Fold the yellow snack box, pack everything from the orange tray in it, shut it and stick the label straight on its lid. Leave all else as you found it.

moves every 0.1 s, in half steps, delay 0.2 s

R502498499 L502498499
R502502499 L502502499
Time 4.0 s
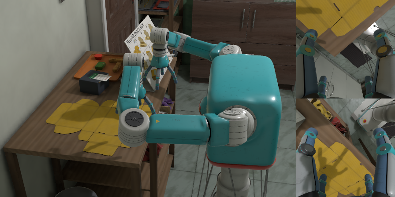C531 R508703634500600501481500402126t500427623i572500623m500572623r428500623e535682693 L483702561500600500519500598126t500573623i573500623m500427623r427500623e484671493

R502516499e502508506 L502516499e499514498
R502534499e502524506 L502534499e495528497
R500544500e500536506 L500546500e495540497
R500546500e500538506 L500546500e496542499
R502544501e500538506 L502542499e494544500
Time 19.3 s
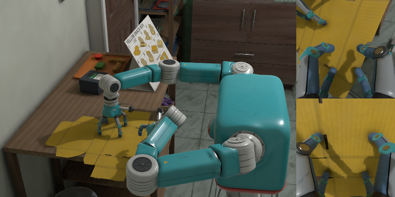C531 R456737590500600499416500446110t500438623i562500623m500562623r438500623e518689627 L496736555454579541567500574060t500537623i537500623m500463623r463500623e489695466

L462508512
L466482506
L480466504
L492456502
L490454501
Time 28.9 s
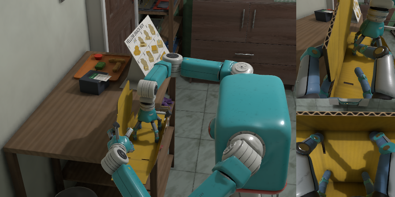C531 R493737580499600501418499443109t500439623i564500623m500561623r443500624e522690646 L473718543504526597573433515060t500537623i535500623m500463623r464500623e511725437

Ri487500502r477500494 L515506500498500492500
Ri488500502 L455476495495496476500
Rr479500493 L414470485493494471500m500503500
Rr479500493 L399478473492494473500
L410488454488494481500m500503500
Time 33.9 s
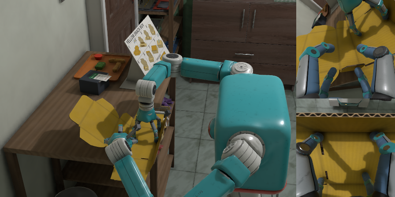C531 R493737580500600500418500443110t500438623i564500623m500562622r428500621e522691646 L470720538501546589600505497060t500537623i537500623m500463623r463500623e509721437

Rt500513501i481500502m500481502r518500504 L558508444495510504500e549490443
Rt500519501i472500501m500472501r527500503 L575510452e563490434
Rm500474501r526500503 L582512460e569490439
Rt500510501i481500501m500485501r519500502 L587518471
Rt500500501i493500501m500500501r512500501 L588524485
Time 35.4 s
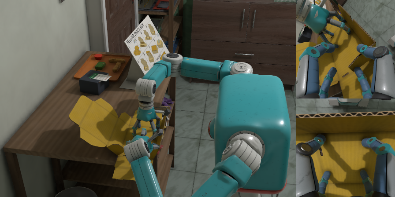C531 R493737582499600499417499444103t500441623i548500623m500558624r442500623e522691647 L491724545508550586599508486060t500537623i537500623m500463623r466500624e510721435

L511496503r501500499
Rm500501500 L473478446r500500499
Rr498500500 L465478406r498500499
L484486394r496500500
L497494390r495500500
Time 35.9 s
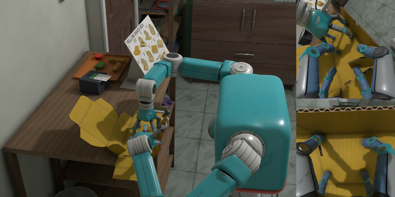C531 R493737582499600499417499444107t500440623i548500623m500560623r442500623e522691647 L490722540508550586599508487060t500537623i537500623m500463623r468500623e513719432

L502494391
L500496427
L499498471500502500500
Ri513500501r498500501
hold
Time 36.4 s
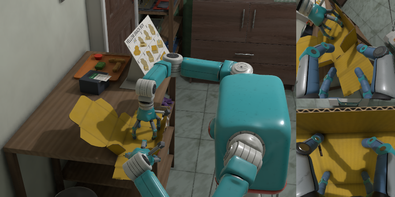C531 R493737582500600499417499444107t500440623i548500623m500560623r442500623e522691647 L490721519508550586599508487060t500537623i537500623m500463623r463500623e528716418

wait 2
L497498499
hold
L497498499
L497498499
Le503494495
hold
L494506487500498500500
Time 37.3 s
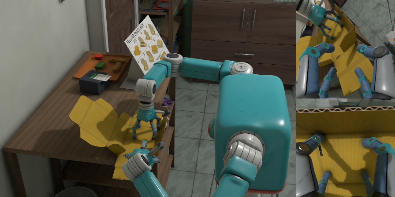C531 R493737581499600499417499444107t500440623i548500623m500560623r442500623e522691647 L490721518508550586599508486060t500537623i537500623m500463623r463500623e528716418

L484526455500496500500
L479552438500496500500
L484578455
L494576495500498500500
L503542545
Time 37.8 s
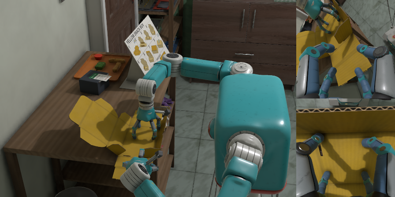C531 R493737581499600499417499444107t500440623i548500623m500560623r441500623e522691647 L487729509506550587599508489060t500537623i537500623m500463623r463500623e536720415

L509492569
L505440551
L501408531
L502398535e452450513
L504406553r502500500e439452527
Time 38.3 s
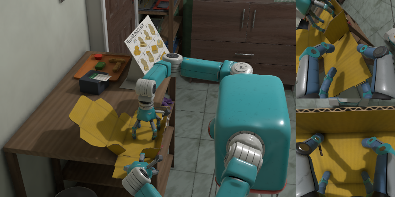C531 R493737581499600499417499444107t500440623i548500623m500560623r442500623e522691647 L488729520505550587599508489060t500537623i537500623m500463623r462500623e528720419

L507422571r503500500
L508440586r504500500
L507458596r505500500
L504480601
L503504604r505500500
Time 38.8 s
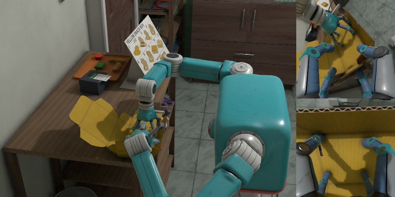C531 R493737581499600499417499444107t500440623i548500623m500560623r442500623e522691647 L490709538505550586599508489060t500537623i537500623m500463623r461500623e510710432

L501506579
L503478522
L502450479r501500500
L504434467
Rt500502500i511500500m500498500r500500499 L505440475r499500500
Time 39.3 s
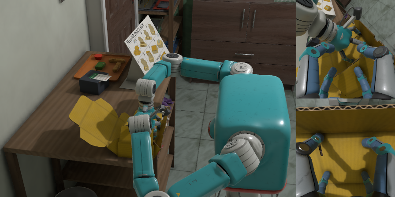C531 R493737581499600499417499444107t500440623i548500623m500560623r442500623e522691647 L492705554505550586599508489060t500537623i537500623m500463623r466500623e501708443

Rt500499500i517500500m500502500r496500500 L500468487499500498500
Ri519500499 Lr498500500
Ri522500499r495500501 Lr498500500
Ri524500498r494500500 L500498500
Ri526500497r493500500
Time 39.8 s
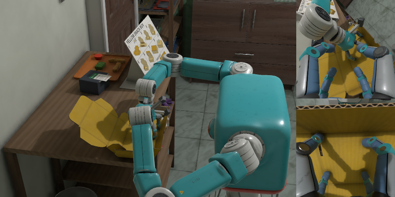C531 R493737582499600499417499444109t500439623i549500623m500561623r442500623e522691647 L492696550505550586599508489060t500537623i537500623m500463623r465500623e501704441

Ri527500496r492500500 Lr499500500
Ri524500495
Ri511500497r493500500 L503502501493506504500
Ri510500497r495500499 L513512500476518512500
Ri509500497 L523522501462528518500
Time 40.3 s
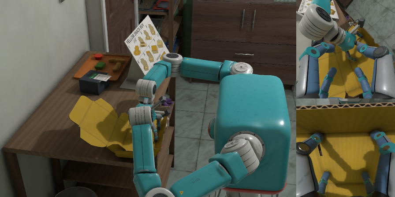C531 R492737581499600500417499444110t500438623i567500623m500562623r438500624e522691647 L493696550506552585599509488060t500537623i537500623m500463623r463500623e500703442

Ri508500497 L528524502455532522500
Ri507500498 L528524502455534522500
Ri506500498r496500499 L525526501455534522500
Rt500501501i505500498 L526526502455532522500
Ri504500498 L525526505455532522500
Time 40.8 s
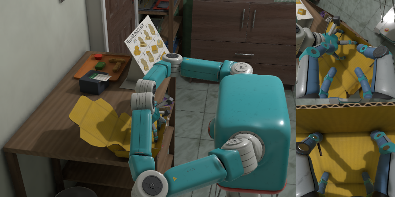C531 R492737581499600500417499444111t500438623i567500623m500562623r437500623e522691647 L499703549514579559589516458060t500537623i537500623m500463623r463500623e493692455

Ri503500498 L521532508454532521500
Ri502500499r497500499 L521546512454532521500
Rt500502501i501500499 L520558517457530522500
Ri499500500 L516564518462528518500e494478575
Ri498500500r501500500 L510566514473520513500e499480551
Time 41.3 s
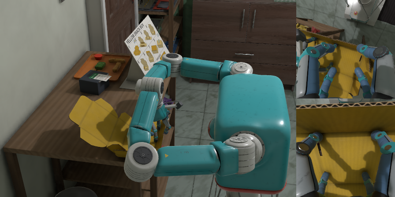C531 R492737581499600501417500444111t500437623i567500622m500562623r436500623e522691646 L505715550507598517569507428060t500537623i537500623m500463623r463500623e488684476

Ri497500501r503500501 L504570505e499510523
Ri496500502 L501562502e497530505
L498532501500500500500
Rt500502502i496500501r502500500
L500498500
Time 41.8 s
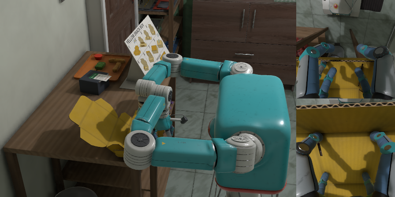C531 R492737581499600500417500444111t500438623i565500622m500562623r437500623e522691647 L507732552500600500560500420060t500537623i537500623m500463623r463500623e488686483

Ri495500501m500499501
hold
Ri496500501
Rt500503500i496500501 L500496500
hold
Ri495500501 L500496500
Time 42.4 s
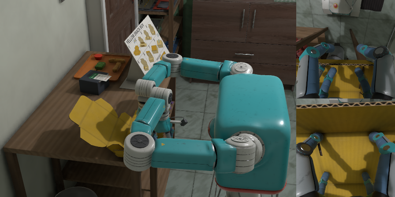C531 R492737581500600500417500444111t500438624i563500623m500562623r438500623e522691646 L507732552500600500560500420060t500537623i537500623m500463623r463500623e488686483

hold
hold
R500498500500500500500r500500501
Ri494500501m500499501
Ri497500501
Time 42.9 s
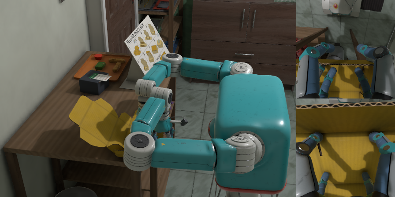C531 R492737581500600500417500444111t500438623i563500623m500562623r438500623e522691647 L507732552500600500560500420060t500537623i537500623m500463623r463500623e488686483

R502500499t500499500i501500500
hold
Rt500498500i502500500m500500499
R502498499t500498499m500501499
Rr500500499
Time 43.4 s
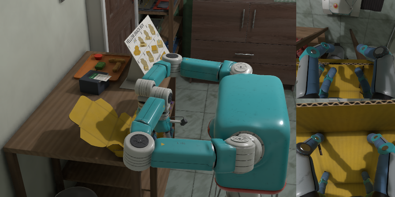C531 R492737581500600500417500444108t500440624i560500623m500561624r438500624e522691647 L507732552500600500560500420060t500537623i537500623m500463623r463500623e488686483

Ri502500500
hold
Rt500496500i506500499m500504500r496500500 L501498502t500495500i495500500m500505500r505500500
L495498506
L492498509t500495500i495500500m500505500r505500500
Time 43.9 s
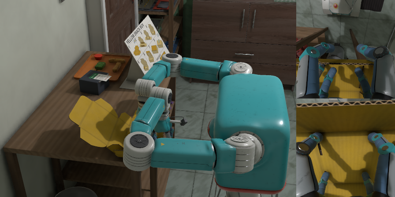C531 R492737581500600500417500444111t500438623i562500624m500562623r438500623e522691647 L507732552500600500560500420060t500537623i536500623m500463623r463500623e488686483

Ri501500500 L491498511t500495500i495500500m500505500r505500500
L489500512t500495500i495500500m500505500r505500500
L489500512t500495500i495500500m500505500r505500500
R503490501i499500500 L489498512t500499500i495500500m500505500r505500500
R506462505 L491498511t500501500i495500500m500505500r505500500
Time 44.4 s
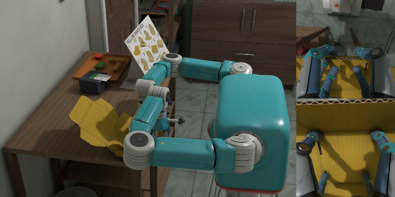C531 R492737581500600500417500444118t500434623i566500623m500566623r434500623e522691647 L504732555500600500560500420044t500528623i529500623m500471623r471500623e487686485

R508434512497498499500 L490498509i495500500m500505500r505500500
R506418527491496499500 L495498506i495500500m500505500r505500500
R504418547482492495500 L498498501i495500500m500505500r505500500
R502432573468484491500 L494498494500504500500i495500500m500505500r505500500
R500452594455478489500 L488498487500508500500i494500500m500506500r505500500
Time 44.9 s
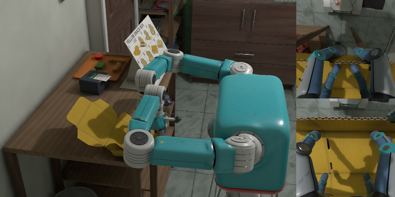C531 R493723586501600495419498442119t500434623i565500623m500566623r434500623e525684653 L502732557500600500560500420037t500529623i522500623m500478623r478500623e488686486

R498466601448474489500 L485498484500508500500i494500500m500506500r505500500
R496474595448474487500 L487498485500508500500i494500500m500506500r505500500
R490488576450474486500 L493498490i494500500m500506500r505500500
R485504559450476488500 Li494500500m500506500r505500500
R479516546450476488500 Li493500499m500506499r506500500
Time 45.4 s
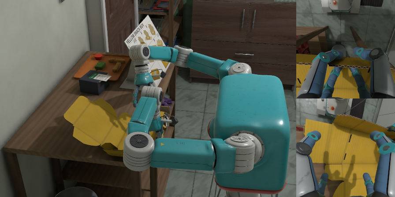C531 R493712609517588455431478431119t500434623i565500623m500566623r434500623e538694673 L498732554500600500554500416029t500529623i514500624m500486624r485500623e487687482

R469526535450478488500 Li495500499m500506499r506500500
R445542511457486490500 Lt500498499i496500497m500504498r503500498
R432550492467494494500 Lt500492498i487500493m500511494r511500493
R457534488482500497500 Lt500484494i477500485m500521485r521500485
Lt500479490i468500475m500529476r529500477
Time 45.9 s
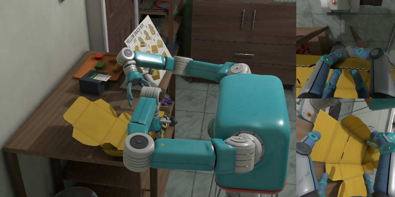C531 R483719617535558427440454435119t500434623i565500623m500566623r434500623e532706664 L498732554500600500554500416023t500527623i511500624m500491624r489500624e487686482

R502498499 Lt500485492m500529476
Lt500493496r525500480
Lt500495497i471500477m500528477
hold
hold
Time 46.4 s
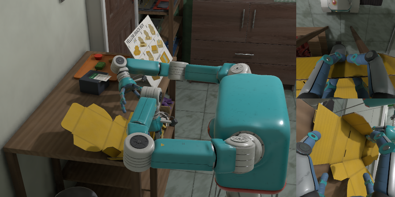C531 R479722616535554424440451437119t500434623i565500623m500566623r434500623e531706662 L498732554500600500554500416005t500512617i508500622m500493622r494500621e488686482

L504498499
hold
Lt500496498i471499477
Li471499477
Li471499478
L502500499500504500500i471499478
L504506499500510500500i471499478
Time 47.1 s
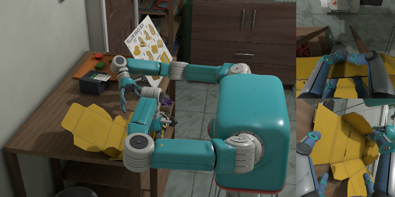C531 R479722616535554424440451437119t500434623i565500623m500566623r434500623e531706662 L498733554500600500554500416006t500512617i508500622m500493622r494500621e487686482

L506510498500512500500i471499478
L508510498500514500500i471499478
L506506500500510500500i471498478
L504502501i471498478
L502498499500502500500i471498478
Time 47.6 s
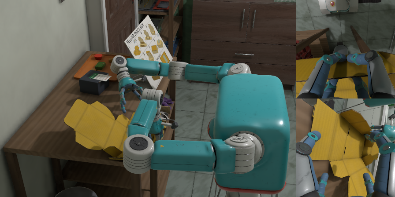C531 R479722616535554424440451437119t500434623i565500623m500566623r434500623e531706662 L499735553500600500546500411006t500513617i508500622m500493622r495500620e487688482

L502498499i471498477
Rt500502500i502500500m500499500r498500500 Li471498477m501528476
Rt500513502i507500498m500487502 L502498499i471498477m501528476
Rt500521503i513500495m500487502r498500500 Li471498477m501528476
Rt500521503i513500495m500487502r497500500 Li471498477m501528476
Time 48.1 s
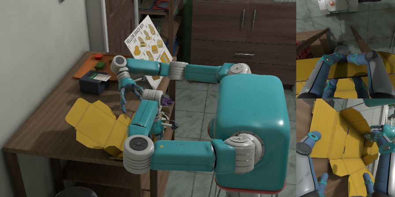C531 R479722616535554424439451437104t500442624i570500622m500560624r432500623e531706662 L499735553499600500545500411006t500513617i508500622m500493622r495500620e487688482

Rt500518501i510500496m500487501 Li471497477m501528476
Rt500512499i507500497m500487500r497500500 Li471497477m501528476
Rt500508498i506500497m500487499r497500499 Li471497478m501528476
Rt500505498i506500497m500487499r496500499 Li471497478m501528476
Rt500505497m500489498r496500499 Li471497478m501528476
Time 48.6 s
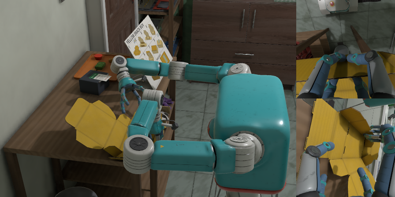C531 R479722616535554424440451437064t500465625i583500617m500542625r428500623e531706662 L499735553499600500545500411006t500513617i508500622m500493622r495500620e487688482

Rt500503499i504500498 Li471497478m501528476
Rt500501500i504500498r498500500 Li471497478m501528476
Rm500499500 Li471497478m501528476
Ri502500499r499500500 Li471496478m501529476
Li471496478m501529476
R492496496499496498500 Li471496478m501529476
R481498491498492492500 Li471496478m501529476
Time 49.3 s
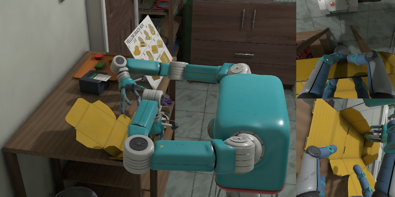C531 R479722616535554424440451437050t500469623i591500613m500532623r423500621e531706662 L499735553499600500545500411006t500513617i508500622m500493622r495500620e487688482

R477498467493498492500 Li471496478m501529476
R483496438486510496500 Li471496477m501529475
R490494421481520500500e508534506 Li471496477m501529475
R493496416479522500500 Li471496477m501529475
R501494430484518509500 Li471496477m501529475
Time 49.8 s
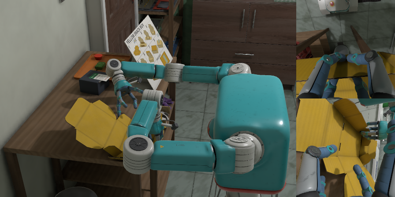C531 R474722607536547419436449442049t500469623i591500613m500532623r423500621e527708655 L499735553499600500545500411006t500513617i508500622m500493622r495500620e487688482

R516494449493512523500 Lt500496498i471495477m501529475
R527496471497506532500 Li471495477m501529475
R530500480501502535500r501500500 Li471495477m501529475
R529504487505500536500r501500500 Li471495477m501529475
R531506491505500536500 Li471495477m501529475
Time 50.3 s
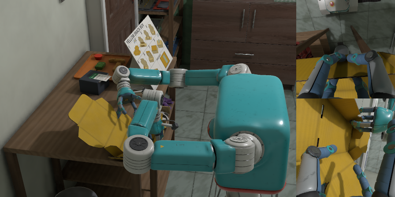C531 R477722592518544412441433455049t500469623i591500613m500532623r422500621e534717662 L499735553500600500545500411006t500513618i508500622m500494622r495500620e487688482

R531508492504500534500r504500501 Li471495477m501529475
R529510493506498534500r506500503e530510530 Li471495477m501529475
R529510493506498534500r508500504 Li471495477m501529475
R527514494506500534500 Li471495477m501529475
R525518494505500536500r507500504 Li471494477m501529475
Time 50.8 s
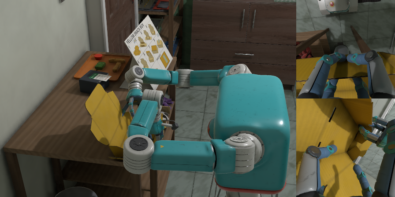C531 R484725590500553415468419450049t500469623i591500613m500532623r422500620e542720671 L499735553500600500545500411006t500513618i508500622m500494622r495500620e487688482

R524520495504498534500 Li471494477m502529475
R519516494505498524500 Li471494477m502529475
R511508496503498510500 Li471494477m502529475
Ri499500501 Li471494477m502529475
Ri498500501r508500503 Li471494477m502529474
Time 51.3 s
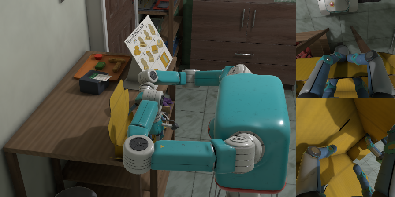C531 R488728590486555417489416446049t500469623i591500612m500532623r422500621e549724676 L500735553500600500545500411006t500513618i509500622m500494622r495500620e487688482

Ri499500501r507500503 Li471494477m502529474
Ri499500500r506500502 Lt500497498i471494477m502529474
Li471494477m502529474
Ri488500508r504500502 Li471494477m502529474
Ri488500508 Li471494477m502529474
R501500497499500498500i488500507r502500501 Lt500497499i471494477m502529474
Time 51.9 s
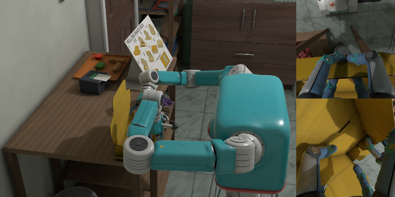C531 R488728590486555417490416446049t500469623i591500612m500532623r424500621e549724675 L499735553500600500545500411006t500513617i508500622m500494622r495500620e487688482

Ri487500507 Li471494477m502529474
Ri487500507r504500502 Li471493477m502529474
Ri488500506 Li471493477m502529474
Rr505500503 Li471493477m502529474
Li471493477m502529474
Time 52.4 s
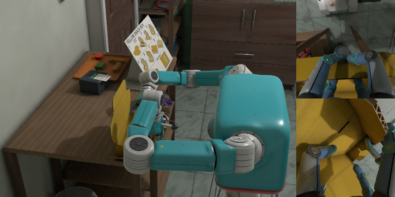C531 R489728590487554417490416447049t500469623i582500618m500532623r422500620e549724675 L499735553500600500545500411005t500512618i508500622m500494622r495500620e487688482

Li471493477m502529474
Li471493477m502529474
Li471493477m502529474
Li471493477m502529474
Li472495478m502528476r523500482
L503492501t500499499i485498491m501515490r512500492
L503488503t500501500i500500501m500500501r500500501
L501484504t500502500i502500500m500498500r499500500
